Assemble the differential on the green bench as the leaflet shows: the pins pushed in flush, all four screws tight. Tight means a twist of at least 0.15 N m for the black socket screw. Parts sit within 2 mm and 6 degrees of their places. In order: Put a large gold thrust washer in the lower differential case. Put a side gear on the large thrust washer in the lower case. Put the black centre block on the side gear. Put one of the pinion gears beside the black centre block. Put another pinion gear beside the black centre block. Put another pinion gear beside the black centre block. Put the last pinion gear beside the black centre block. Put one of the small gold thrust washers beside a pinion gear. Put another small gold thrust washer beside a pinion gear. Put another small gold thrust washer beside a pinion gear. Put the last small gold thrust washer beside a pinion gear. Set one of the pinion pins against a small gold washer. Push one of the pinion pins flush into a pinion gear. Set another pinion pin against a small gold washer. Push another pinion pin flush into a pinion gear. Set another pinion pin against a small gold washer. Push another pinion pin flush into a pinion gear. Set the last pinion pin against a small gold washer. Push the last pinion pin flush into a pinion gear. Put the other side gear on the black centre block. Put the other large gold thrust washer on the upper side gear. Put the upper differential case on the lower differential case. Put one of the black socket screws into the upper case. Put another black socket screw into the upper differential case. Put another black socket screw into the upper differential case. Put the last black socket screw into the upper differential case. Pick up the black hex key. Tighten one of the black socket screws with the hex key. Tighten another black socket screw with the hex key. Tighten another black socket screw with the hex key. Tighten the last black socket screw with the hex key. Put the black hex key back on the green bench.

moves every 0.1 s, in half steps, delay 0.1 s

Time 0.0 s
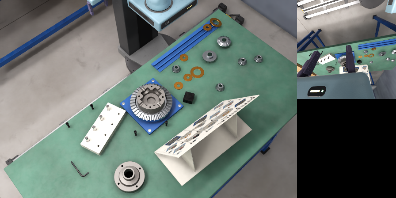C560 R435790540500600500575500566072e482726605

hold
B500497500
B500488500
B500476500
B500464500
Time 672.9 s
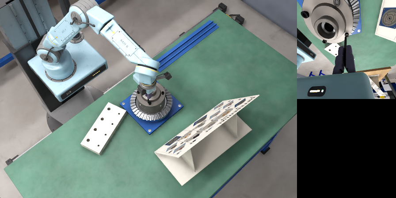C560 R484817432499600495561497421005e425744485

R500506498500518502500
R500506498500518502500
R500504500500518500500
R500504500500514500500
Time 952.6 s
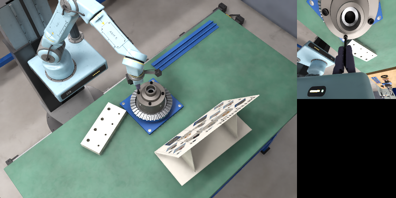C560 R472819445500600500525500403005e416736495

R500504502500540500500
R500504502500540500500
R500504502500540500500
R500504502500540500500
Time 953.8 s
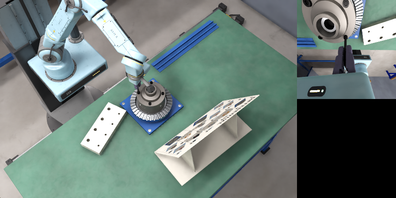C560 R472819446500600500437500423005e419738500

R502504502500540500500
R502504502500540500500
R502504502500540500500
R500504502500540498500
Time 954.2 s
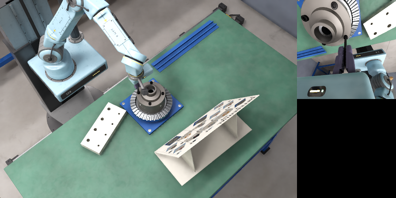C560 R471819446500600500416499446005e421739502

R500504502500540498500
R502504502500540500500
R502504502500540500500
R502502502500540500500
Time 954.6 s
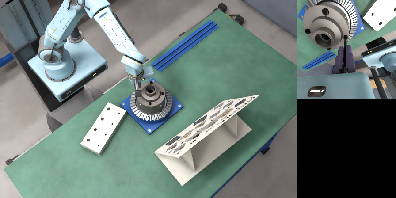C560 R471819446500600500403500475005e422739504

R502504502500540500500
R502504502500540500500
R502504502500542500500
R502504502500540500500
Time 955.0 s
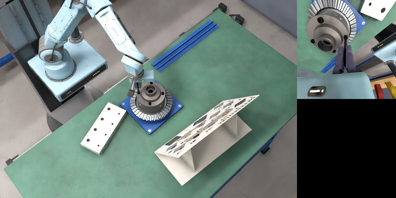C560 R471819446500600500400500505006e423740506

R500500500500486500500
hold
hold
hold
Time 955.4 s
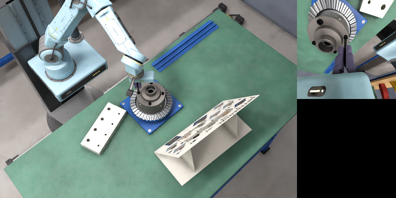C560 R471819446500600500400500503006e423740506

hold
R502500500500504500500
R502500502500510500500
R502500502500512500500
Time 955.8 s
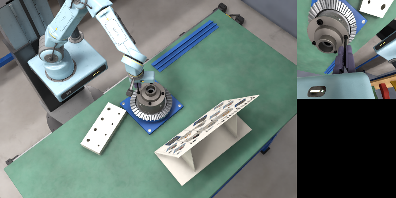C560 R472819446500600500400500506005e423740506

R500500500500512500500
hold
hold
hold
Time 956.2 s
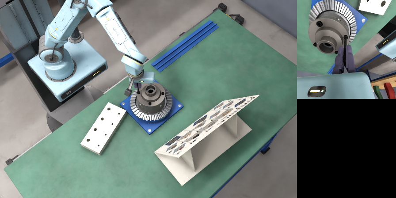C560 R471819446500600500401500511006e424740506

R500500500500502500500
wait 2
R500500500500492500500
R498500500500484500500
R498500500500480500500
R500500500500482500500
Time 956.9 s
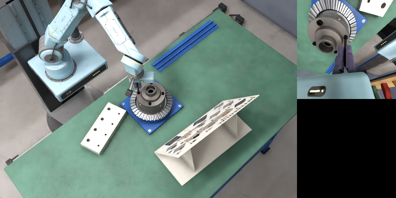C560 R471819446500600500400500503006e423740506

R500496500500488500500
R500492500
R500488500
R500488500
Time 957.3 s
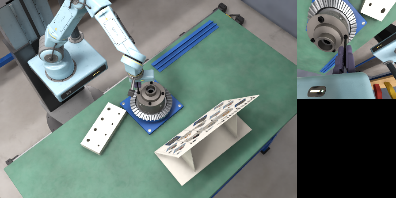C560 R471818446501600500400501496005e422739505

hold
R502498498
hold
R500500500
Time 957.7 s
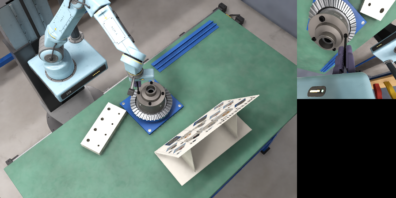C560 R472817446500600500400500496005e422739505

hold
R496494496
R493488491
R485488485500502500500
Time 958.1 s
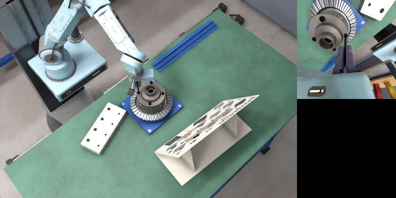C560 R471816445501600500400501496005e421739505

R479492479500506502500
R474502472500514500500
R472512464500518500500
R465518457500522500500
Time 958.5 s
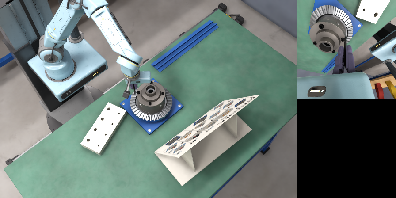C560 R467815441500600500400500501005e420738503

R457520451500526500500
R455518449500528500500
R456518445500528500500
R456516445500528500500
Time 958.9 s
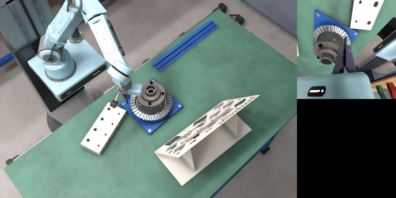C560 R457820429500600500403500523005e422740496

R454516445500528500500
R456518445500528500500
R456522445498528500500
R456522445498528500500
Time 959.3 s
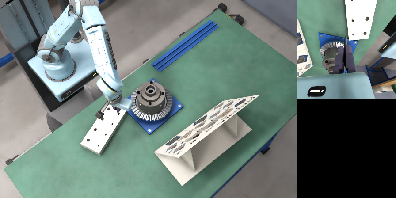C560 R448823419500600500409500541005e424742491

R460520447500526500500
R461518451500524500500
R465518457500522500500
R470518466500518500500
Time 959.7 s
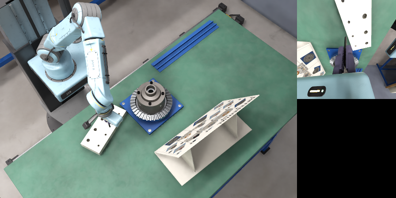C560 R438828406500600500420500560005e427747480

R476520470500514500500
R482518475500510500500
R485516479500506500500
R485516483498504500500
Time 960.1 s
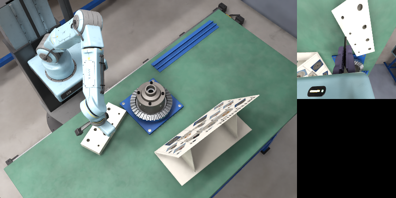C560 R433832399500600500427500568005e428750474

R485518487498504500500
R485522487500504500500
R485522487500504500500
R483522483500504500500
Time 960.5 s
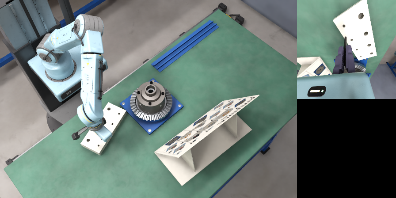C560 R429837396500600500429500570005e428752470

R485520483500504500500
R489516485500504500500
R491510489
hold
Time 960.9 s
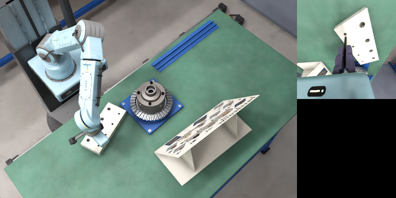C560 R426841393500600500431500572005e429755466

hold
R500500500
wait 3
R500502502
R502506504
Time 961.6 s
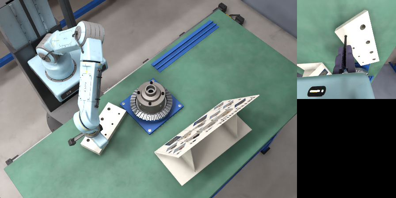C560 R426841392500600500431500572005e429755466

R504508502
R502508500
R500506500
R500506502
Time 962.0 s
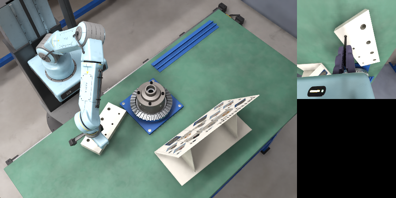C560 R426843393500600500431500572005e429755466

R500500500
hold
hold
hold
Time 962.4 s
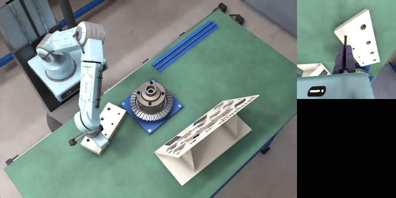C560 R426843393500600500431500572005e429755466

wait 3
R498500498
hold
R498500498
hold
R500504500
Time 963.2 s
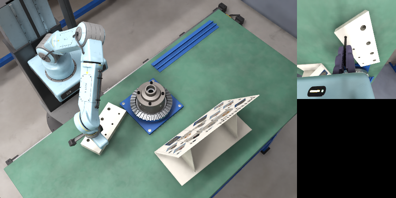C560 R426843392500600500431500572005e429756466

R500506500
R498506500
R498506500
R500508500
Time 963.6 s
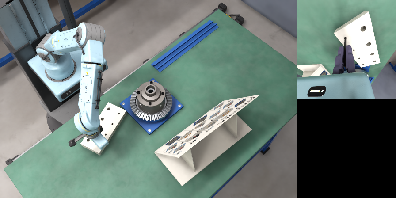C560 R426844392500600500431500572005e429756465

R500510500
R500510500
R500508500
R500508500
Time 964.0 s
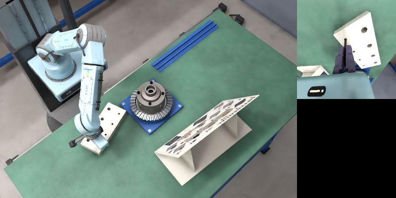C560 R426846392500600500431500572005e430757465

R500508500
R502508500
R502506500
R500504500
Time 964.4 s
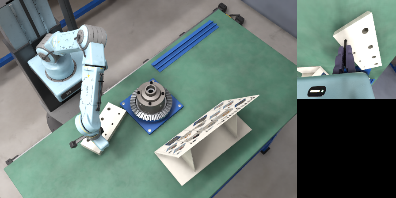C560 R426848392500600500431500572005e431758464

hold
R500502502
R500504502
hold
